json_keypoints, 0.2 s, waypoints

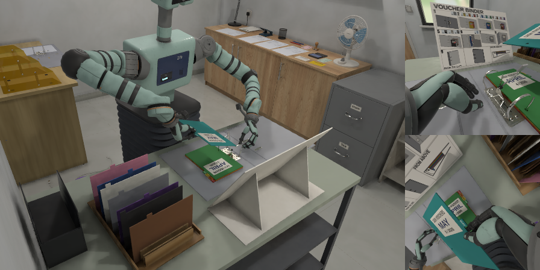R 438 -195 988, 6 95 -30, -1 -30 -95, 0, tips 13 33 104, 18 43 105, 3 42 105. L 486 68 838, -12 -70 -70, -99 17 0, 13, tips 13 -26 105, 18 -52 105, 4 -53 105. Base. Camera 1146 -902 1601, -58 62 -53, 72 70 3
{"right": {"points": [429.8, -309.3, 1023.8, 437.7, -192.2, 997.2, 437.6, -198.2, 978.1], "thumb": [12.8, 33.1, 104.0], "index": [17.7, 43.2, 105.2], "middle": [3.1, 42.5, 104.9]}, "left": {"points": [500.5, 152.6, 922.3, 469.9, 71.1, 838.1, 502.8, 65.5, 838.2], "thumb": [12.8, -26.3, 104.8], "index": [17.7, -52.2, 105.5], "middle": [3.5, -52.6, 105.0]}, "base": [0.0, 0.0, 0.000]}

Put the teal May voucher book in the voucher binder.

{"right": {"points": [420.9, -291.6, 984.2, 437.7, -173.5, 967.4, 437.1, -177.9, 947.9], "thumb": [13.3, 50.4, 96.9], "index": [16.7, 32.8, 100.2], "middle": [3.7, 37.1, 102.1]}, "left": {"points": [500.6, 152.9, 922.2, 469.7, 71.3, 838.0, 503.2, 65.7, 838.1], "thumb": [12.4, -25.9, 105.2], "index": [17.7, -52.4, 105.5], "middle": [3.6, -52.7, 105.4]}}
